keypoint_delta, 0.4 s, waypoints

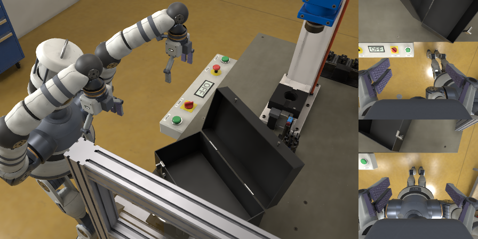R -232 776 686, 0 100 0, -50 0 -86, 120. L -5 777 950, 0 100 0, -51 0 -86, 120. Camera 1138, 0 74 68, 100 0 0

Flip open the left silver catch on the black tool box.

R505514492491495478521505542 L508495497533500528491500460
